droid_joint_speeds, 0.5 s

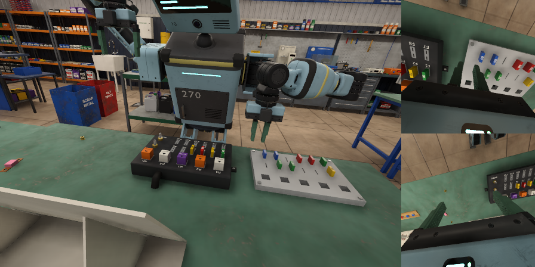R joints 20 136 43 115 -37 91 -132, 350 -253 335, 0 0 -100, 0 100 0, 110. L joints 120 59 -83 129 -85 96 -110, 397 246 97, 0 0 -100, 0 100 0, 24. Torso joints 384. Base. Camera 969 126 371, -89 -12 -44, -17 98 6

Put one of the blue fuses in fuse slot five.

[0.00, 0.00, 0.00, 0.00, 0.00, 0.00, 0.00, 0.00, -0.15, 0.22, -0.05, 0.07, -0.17, -0.11, -0.16, 0.78, -0.001, 0.000, 0.000, 0.000]
